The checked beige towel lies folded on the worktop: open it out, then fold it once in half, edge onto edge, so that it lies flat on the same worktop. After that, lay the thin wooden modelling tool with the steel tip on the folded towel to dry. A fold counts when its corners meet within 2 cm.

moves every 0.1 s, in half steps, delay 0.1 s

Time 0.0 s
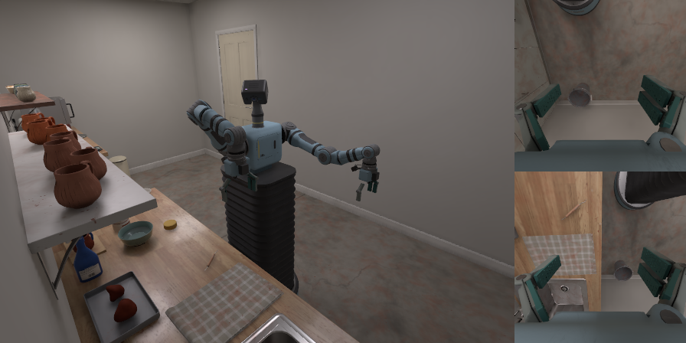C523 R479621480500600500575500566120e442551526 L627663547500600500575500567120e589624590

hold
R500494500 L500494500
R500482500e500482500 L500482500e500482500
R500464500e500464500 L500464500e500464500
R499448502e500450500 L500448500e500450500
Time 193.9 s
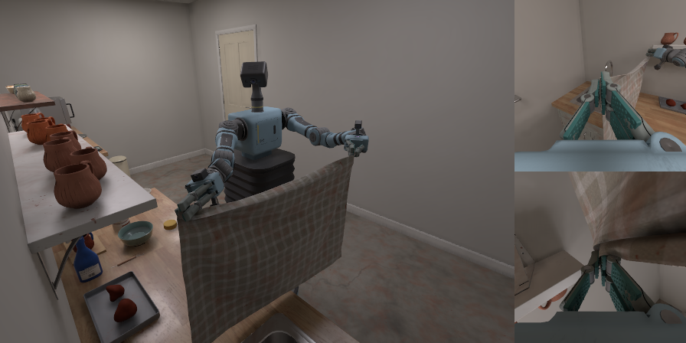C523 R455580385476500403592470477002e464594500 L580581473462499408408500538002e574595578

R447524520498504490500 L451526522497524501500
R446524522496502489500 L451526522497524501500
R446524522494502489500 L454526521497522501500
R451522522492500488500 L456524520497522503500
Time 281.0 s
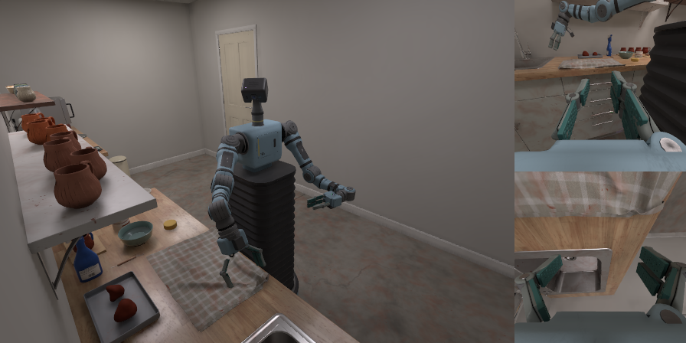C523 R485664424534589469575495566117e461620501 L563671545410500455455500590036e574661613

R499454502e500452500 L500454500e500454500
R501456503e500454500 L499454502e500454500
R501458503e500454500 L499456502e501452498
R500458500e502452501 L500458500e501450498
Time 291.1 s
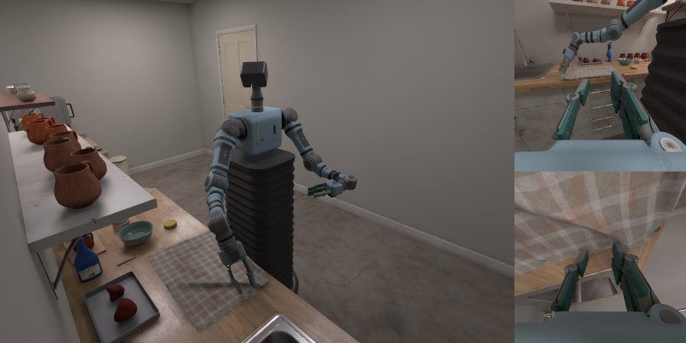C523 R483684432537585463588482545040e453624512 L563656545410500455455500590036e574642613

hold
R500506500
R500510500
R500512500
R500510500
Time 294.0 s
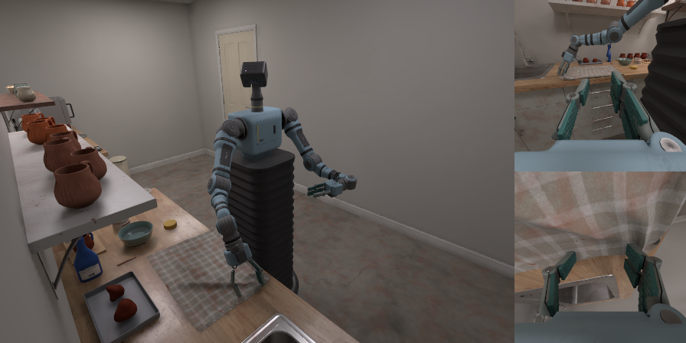C523 R487688434532586461587489548084e456628514 L563656545410500456456500590036e574642613

R513506506499496502512
R513508506
R513508506499498502513
R513508506499496502500
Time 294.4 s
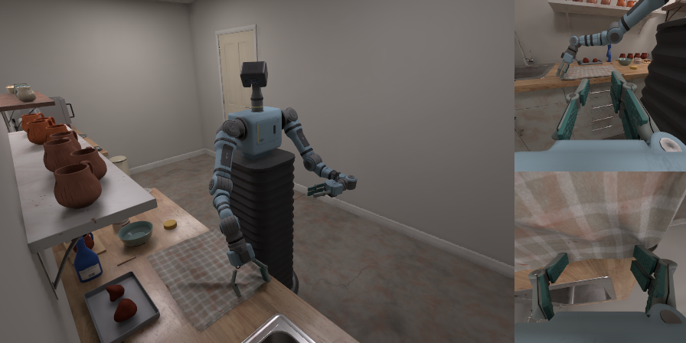C523 R490689435532587461586491550104e457629515 L563656545410500455455500590036e574642613

R513506506499496502509
R513506506
R512508503500498500500
R508506501
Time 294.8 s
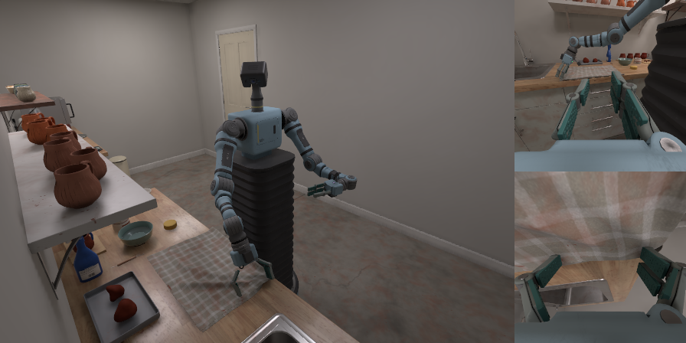C523 R492690436531587461585492552118e458630515 L563656545410500455455500590036e574642613

hold
hold
hold
R502490501
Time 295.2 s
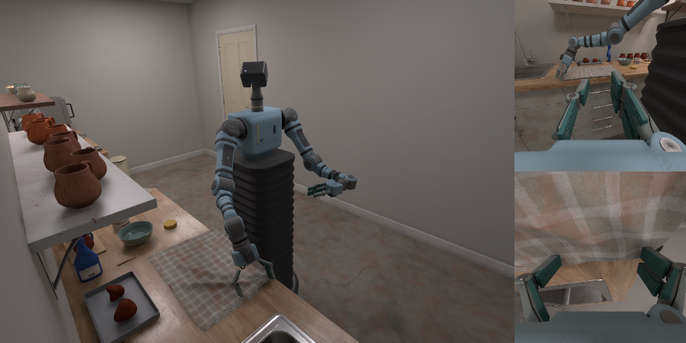C523 R493690436531587461585493552118e459630515 L563656545410500455455500590036e574642613

R499476502
R490460502501504498500
R479452504503510499478
R451452511506526501500
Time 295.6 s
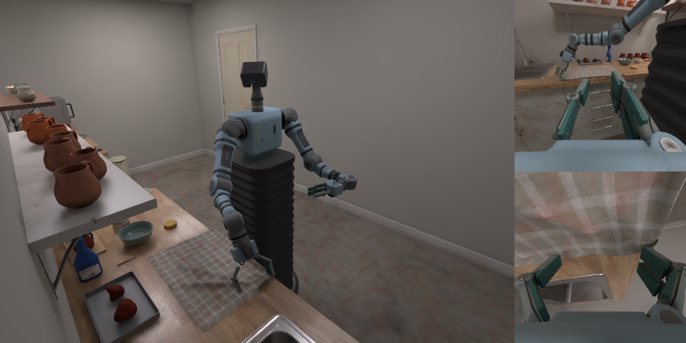C523 R492685436531587461586492551118e456630516 L564656545410500456456500590036e574642613

R424458519509542500500
R393470525513558499500
R375482525515568500500
R363492527517574501500
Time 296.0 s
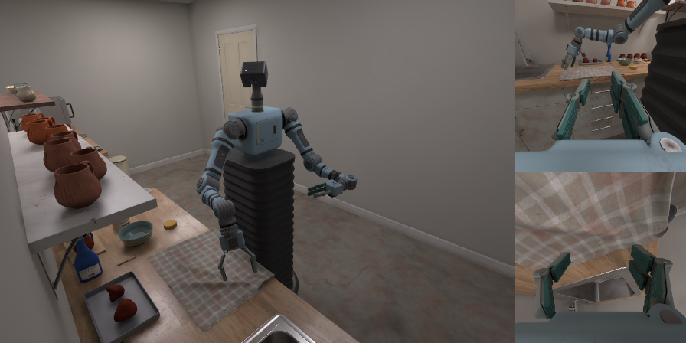C523 R475677440518589459597489520096e442629519 L563656545410500456456500590036e574642613

R358498529517578501500
R363504529517576501500
R365510528516574503500
R375518525516568503500
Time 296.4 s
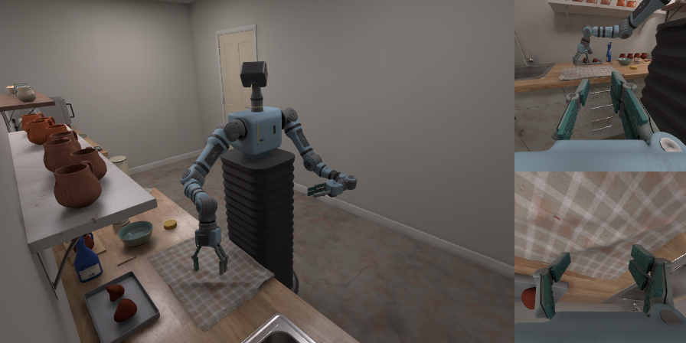C523 R447677446498594465594490467096e426622521 L563656545410500456456500590036e574642613

R387524522514560502500
R407530518512552503500
R428532514508540501500
R454530510505526502500
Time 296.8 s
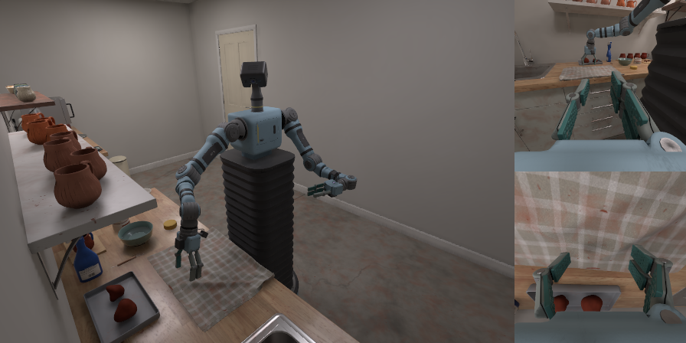C523 R426683450486596477573495432096e422617521 L563656545410500455455500590036e574642613

R473528508504514502500
R490516502501506503500
hold
hold
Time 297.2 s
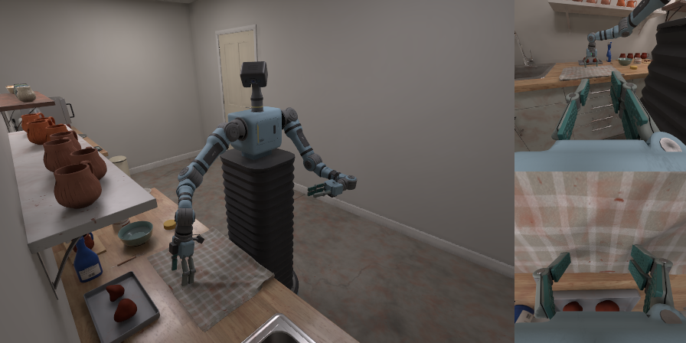C523 R421688451484597481567497426096e424619521 L563656545410500455455500590036e574642613

hold
R499502502
R499506502
R500508500
R500508500
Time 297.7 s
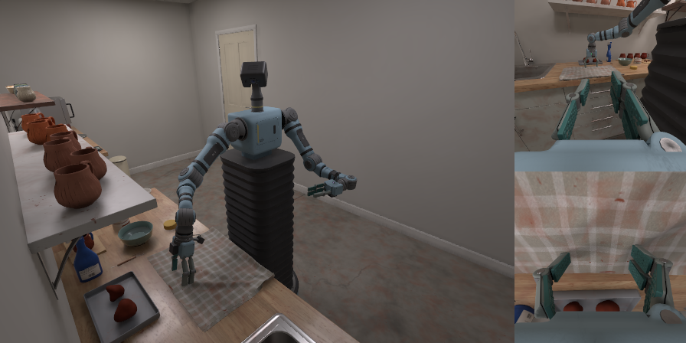C523 R421688451483597481567497426096e424620521 L563656545410500455455500590036e574642613

R500508500
R500510500
hold
R500500500
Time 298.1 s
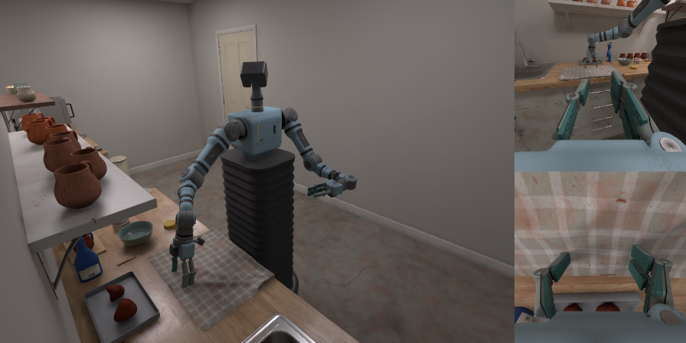C523 R421690451483597481567497426096e426621521 L563656545410500455455500590036e574642613

R500500500
hold
hold
hold
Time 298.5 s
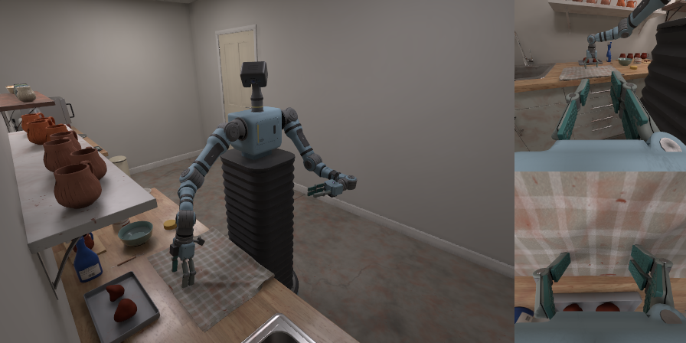C523 R421690451483597481567497426096e425621521 L563656545410500455455500590036e574642613

hold
R500502500
R501504498
R495504496
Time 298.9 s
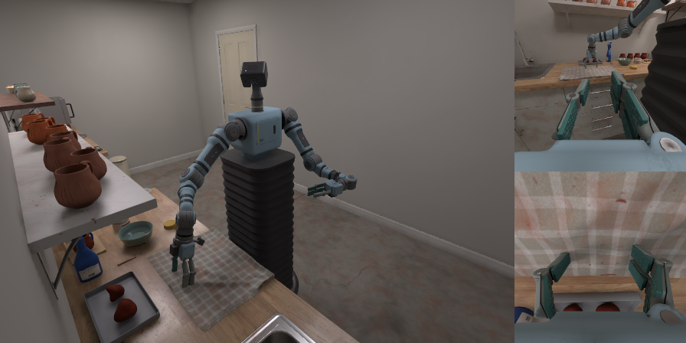C523 R421690451483597481567497426096e426621521 L563656545410500455455500590036e574642613

R489504491
R483504484
R480504480
R478504480
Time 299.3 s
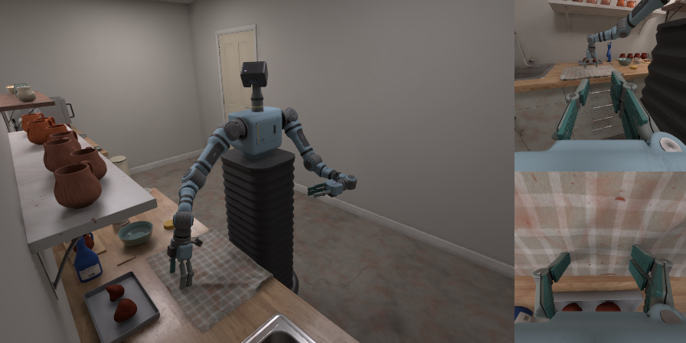C523 R419690449483597481567497426096e428620519 L564656546410500455455500590036e574642613

R481504483
R486504487
hold
R495504496
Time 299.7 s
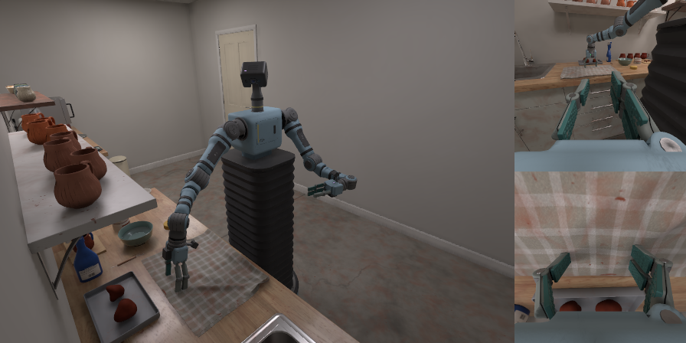C523 R416690446483597481567497425096e433618515 L564656545410500455455500590036e574642613

hold
hold
hold
R498494499
R496480498
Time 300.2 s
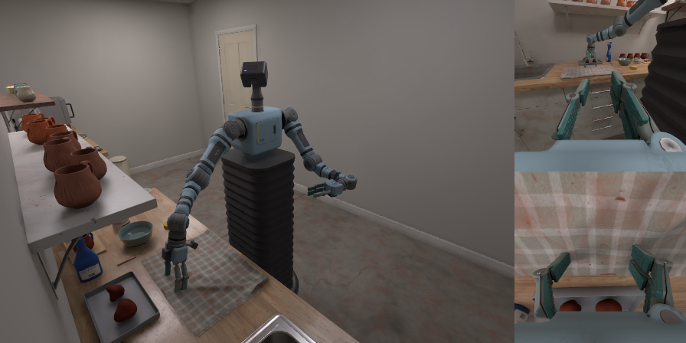C523 R416690446483597481567497425096e433618515 L564656545410500455455500590036e574642613

R490466502504500500500
R482458512509500500460
R465460524511500496460
R445466535510500491460
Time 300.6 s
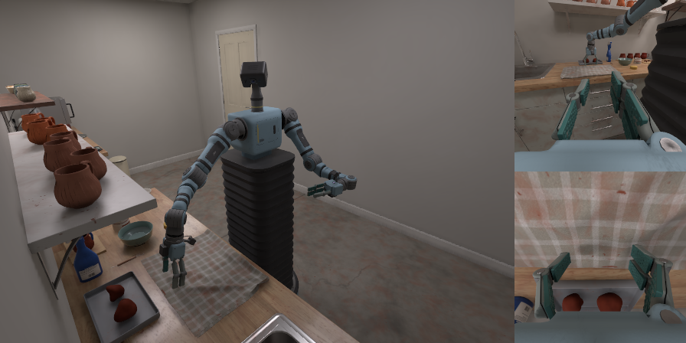C523 R414684447483597484567499425096e429616515 L563656545410500456456500590036e574642613

R426476544509500489500
R414484551509500491500
R408492555507500494460
R406496559503500497460
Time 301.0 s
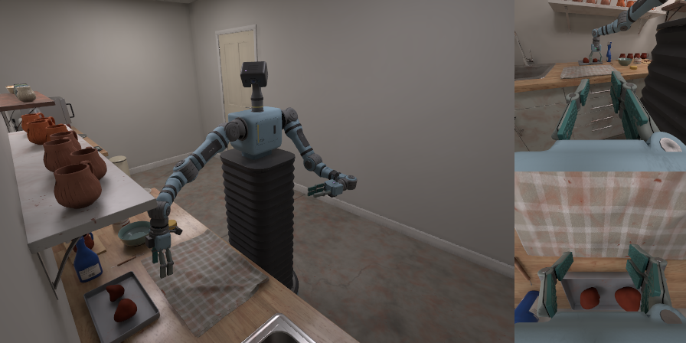C523 R400679455489599489567499426081e420609518 L563656545410500456456500590036e574642613

R409502556499502502465
R410504554498502504500
R414506551498500505500
R418508547495500507500
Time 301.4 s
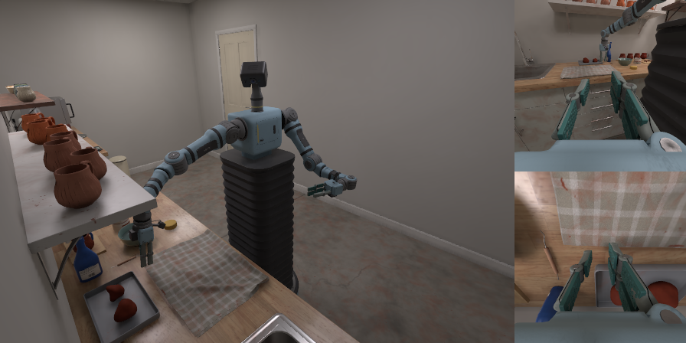C523 R382679466490599489567499425027e410602524 L563656545410500456456500590036e574642613

R425514541490500509500
R431516537488500508500
R442514533486500507500
R456514526487500505500
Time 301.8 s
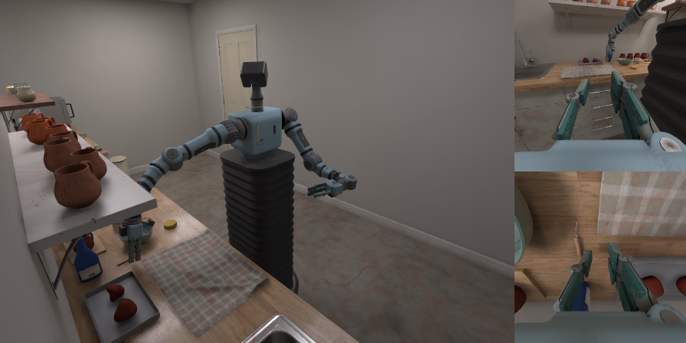C523 R366682475485597483567497426027e406599529 L563656545410500456456500590036e574642613

R470514517486500502500
R483510508487500501500
R491504505
hold
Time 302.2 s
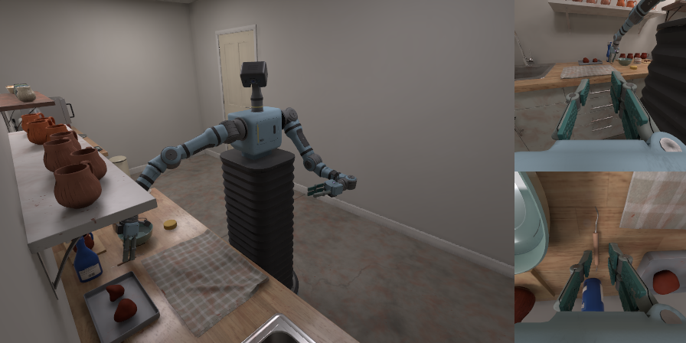C523 R359684478484595473567491427027e403599533 L563656545410500456456500590036e574642613

hold
hold
hold
R502502501
R503504503
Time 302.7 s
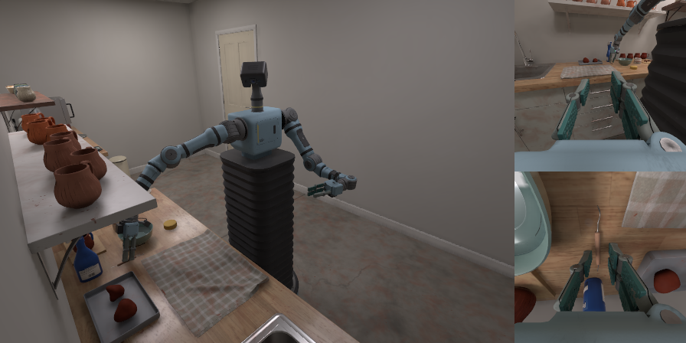C523 R359685479483595473567491427027e402599533 L563656545410500455455500590036e574642613

R502508505
R502508505
R501510503
R500512500
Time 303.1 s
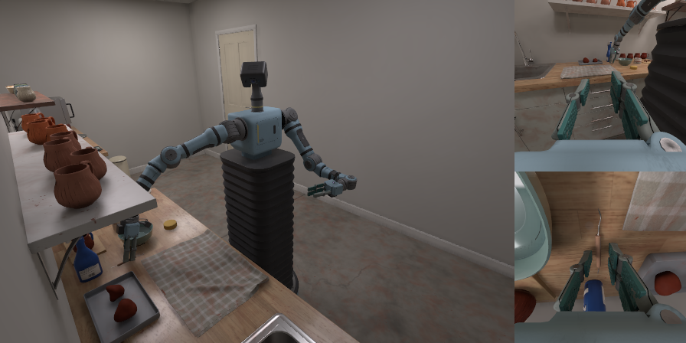C523 R359686479484595473567491427027e402599533 L563656545410500455455500590036e574642613

R500512500
R500510500
R500500500
hold
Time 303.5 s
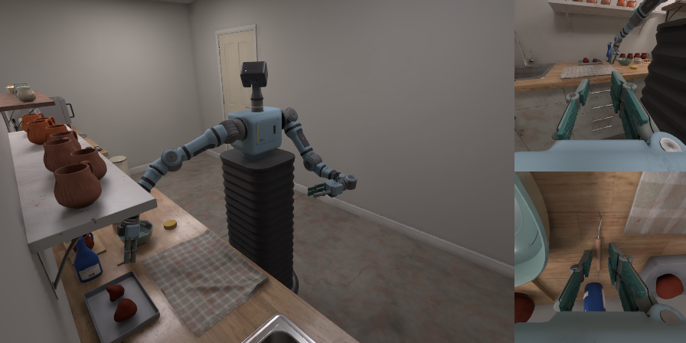C523 R359688479484595473567490427027e403603534 L564656545410500455455500590036e574642613

R498500499
hold
hold
hold
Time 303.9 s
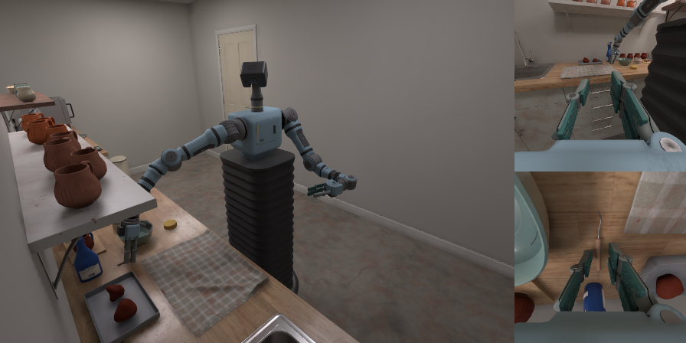C523 R359688479484595473567491427027e403603534 L563656545410500455455500590036e574642613

R499498502500500500473
hold
hold
hold
hold
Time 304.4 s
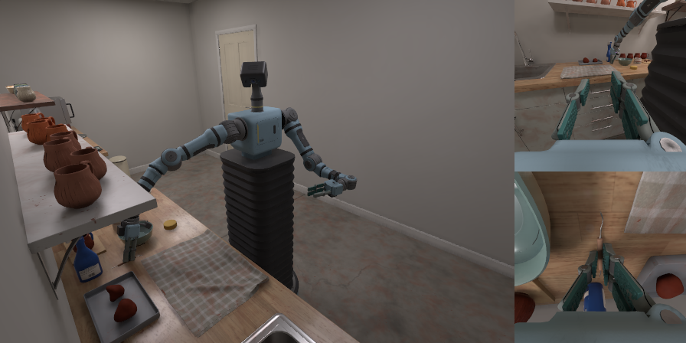C523 R359688479484595473567491427008e403602534 L563656545410500455455500590036e574642613

hold
hold
R501486498
R503476497504500502500
R513468495512502499500
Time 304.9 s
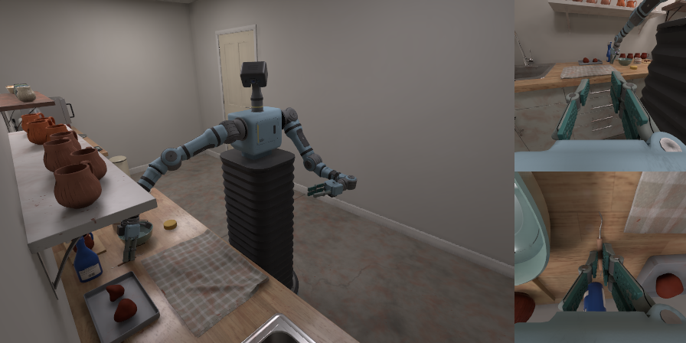C523 R359687479483595472567490427008e402601534 L563656545410500455455500590036e574642613

R522466490517502497500
R538464484518502493500
R554466476519500491500e520486470
R571472473520500489500e519498476
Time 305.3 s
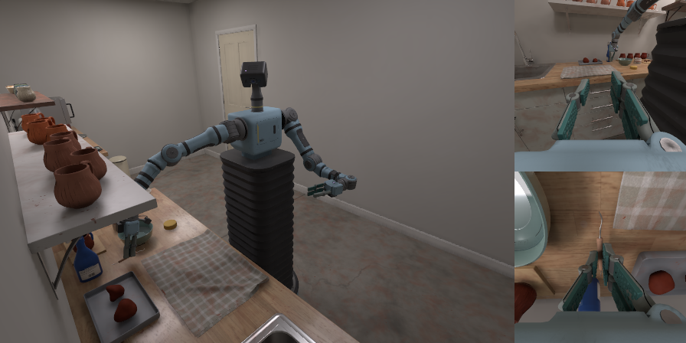C523 R363680477485597482566496425008e405595528 L563656545410500455455500590036e574642613

R582478468516500488500e517510481
R592484466514502489500e515514485
R596488466510506491500e513518486
R607492466506516496500
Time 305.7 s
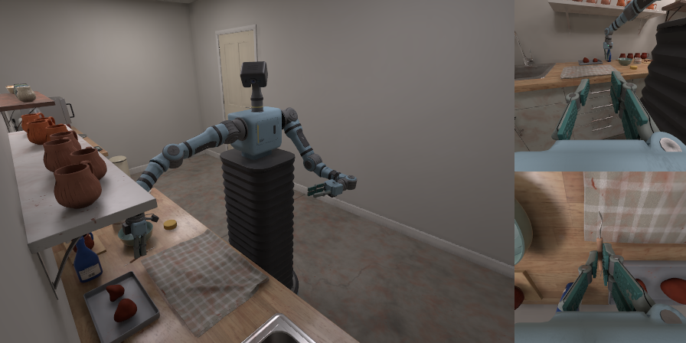C523 R379676471492599494566500425008e408595524 L563656545410500455455500590036e574643613

R612498469502524501500
R615504479497532507500
R615510488491536511500
R607518500487538514500
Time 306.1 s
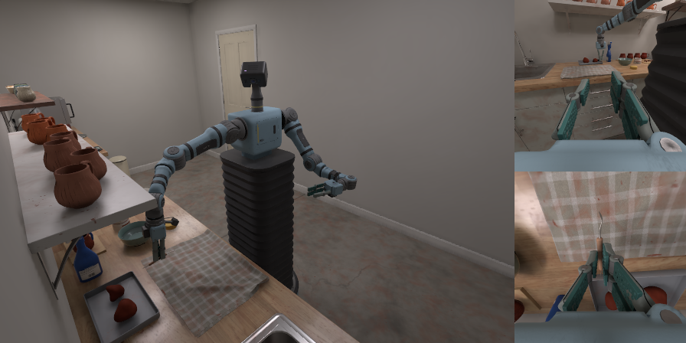C523 R401675464489599497554504416008e410597522 L563656545410500455455500590036e574642613

R601522505483538514500
R587526510481532513500
R570530516483524510500
R549532517484518506500
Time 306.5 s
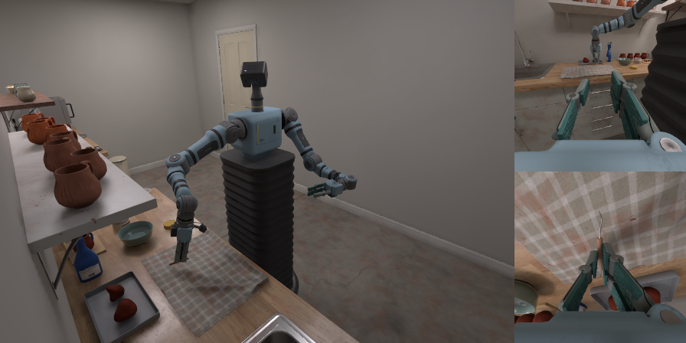C523 R421679465476597491530499405008e412607524 L563656545410500455455500590036e574642613

R533528515487512501500
R517520510
R508514506498500499500
hold
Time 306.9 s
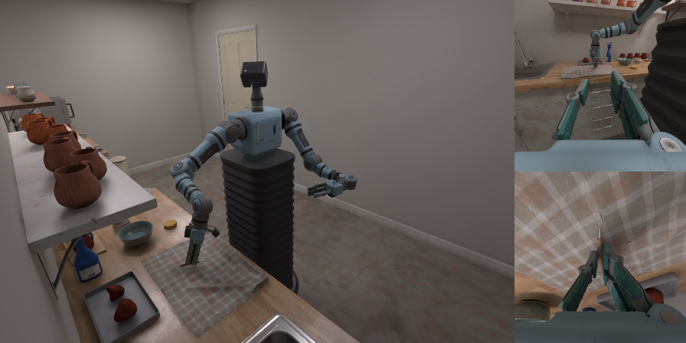C523 R429684468472595484521490403008e414615527 L563656545410500455455500590036e574642613

hold
hold
R499500502
R499504502
R499508502
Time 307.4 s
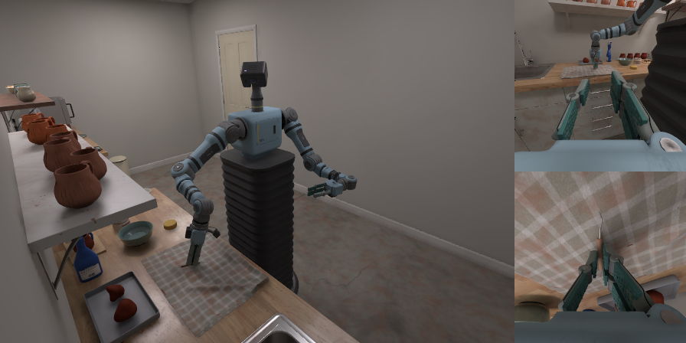C523 R429685468472595484522490403008e415616527 L563656545410500455455500590036e574642613

R500508500
hold
hold
hold
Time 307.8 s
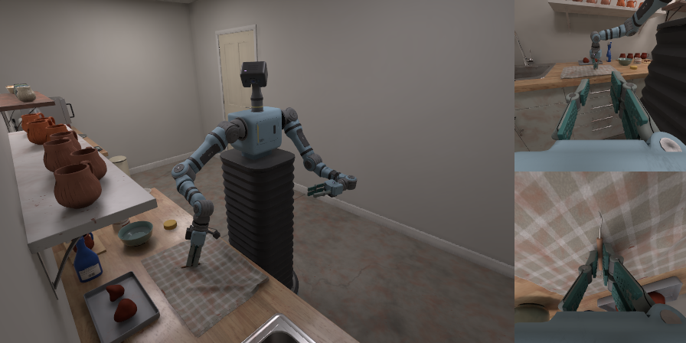C523 R429687468472595484522491403008e415618528 L563656545410500455455500590036e574642613

hold
R500500500500500500516
hold
hold
hold
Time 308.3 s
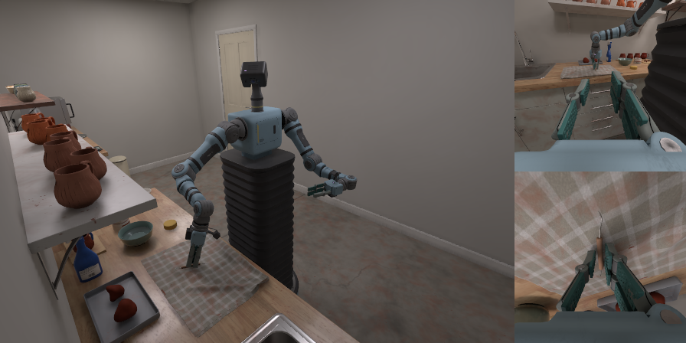C523 R429687468472595484522490403023e415618528 L563656545410500455455500590036e574642613

hold
hold
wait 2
R502486501
R504472500
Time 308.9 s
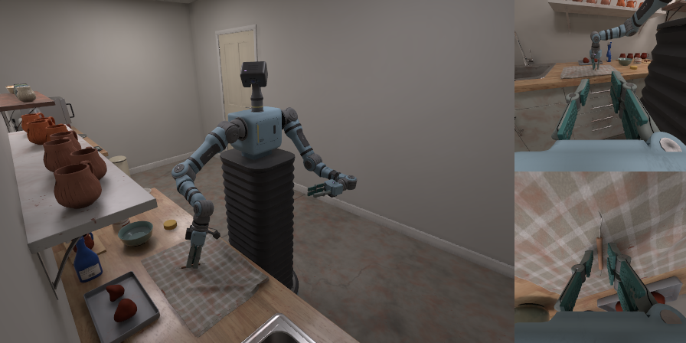C523 R429687468472595484522490403024e415618528 L563656545410500455455500590036e574642613

R511458496
R518446488500500500518
R538434479495496498500
R560426474489492495500
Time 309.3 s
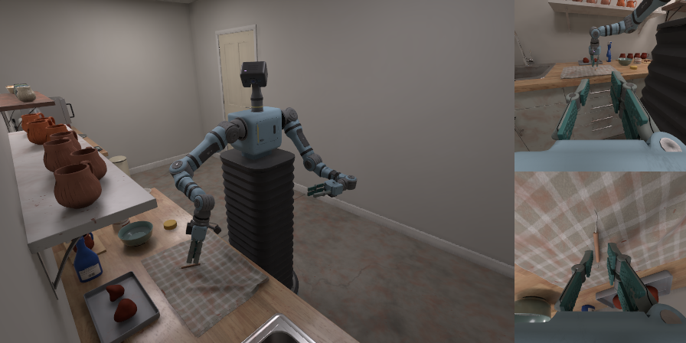C523 R431679467472595484522490403024e414613525 L563656545410500455455500590036e574642613

R579422469483486495500
R592426466478484495500
R594432465475482493500
R591442468475482493500
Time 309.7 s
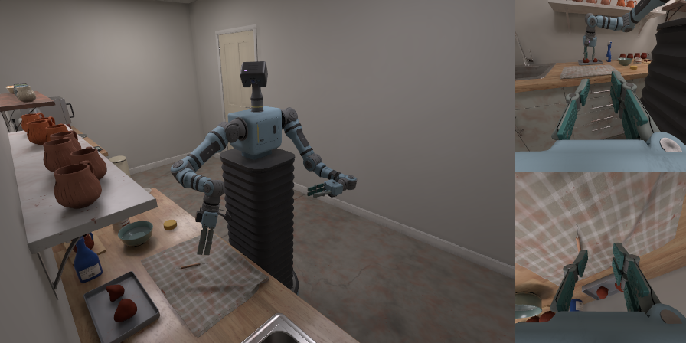C523 R446663461477593472530479407042e418613522 L563656545410500455455500590036e574642613

R570458474478486495500
R548474482485490495500
R526488492
R508496497
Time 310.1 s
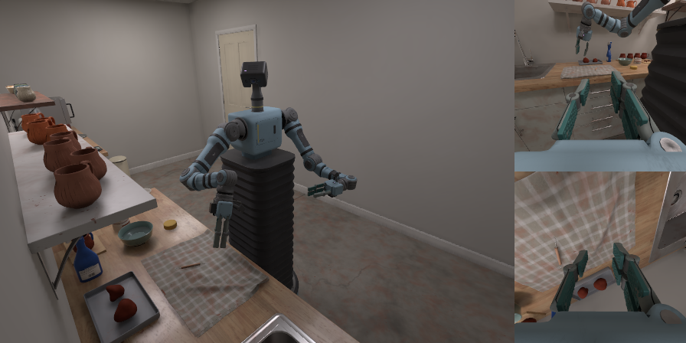C523 R460654456484589457537465414042e426620520 L564656545410500455455500590036e574642613

hold
hold
hold
R502500501
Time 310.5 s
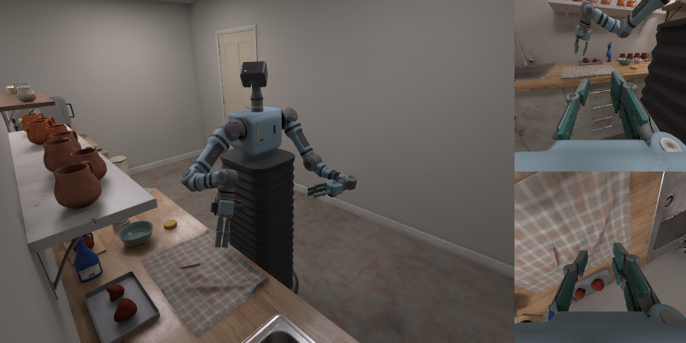C523 R461654455485588456538464415042e427621520 L563656545410500455455500590036e574642613

hold
hold
hold
hold
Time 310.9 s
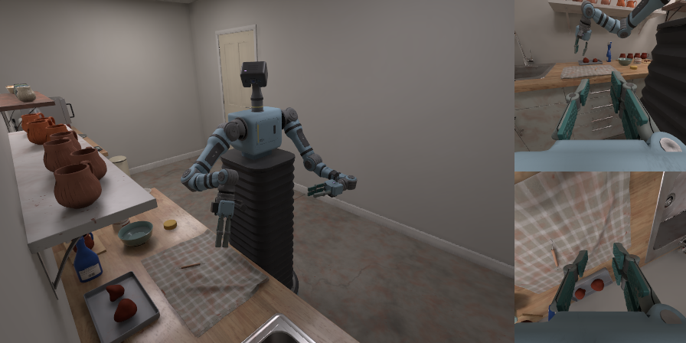C523 R461654456485588456538464415042e427621520 L563656545410500455455500590036e574642613

hold
hold
hold
hold
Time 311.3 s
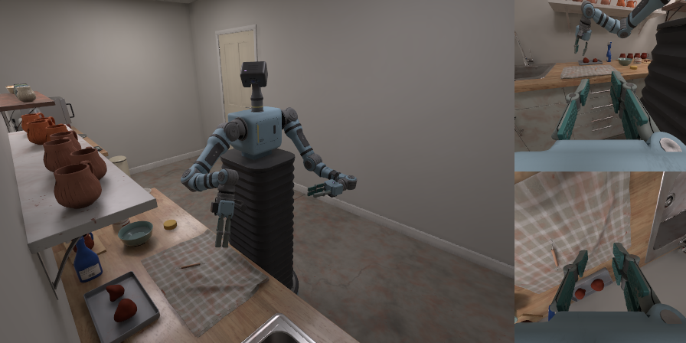C523 R461654455485588456538464415042e427621520 L563656545410500455455500590036e574642613

hold
hold
hold
hold
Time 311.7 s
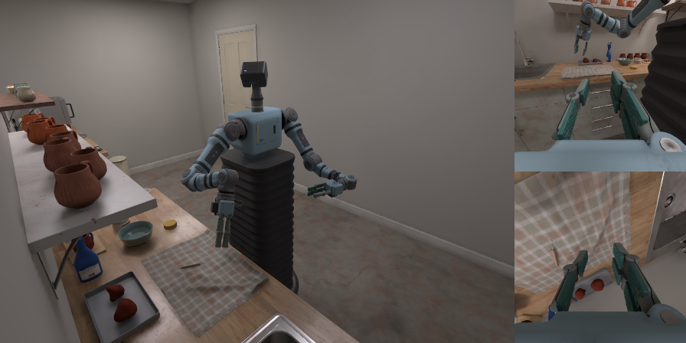C523 R461654455485588456538464415042e427621520 L563656545410500455455500590036e574642613

done
